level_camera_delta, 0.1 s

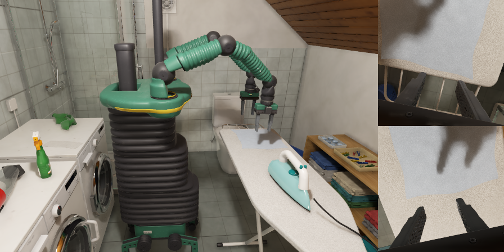R 411 521 1231, -1 100 0, 100 1 5, 58. L 384 523 1499, -1 100 0, -100 -1 -7, 57. Base. Camera 1524, 0 38 92, 100 0 0

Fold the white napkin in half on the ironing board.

R523541503500500499500 L520540501499501499500 B500500500
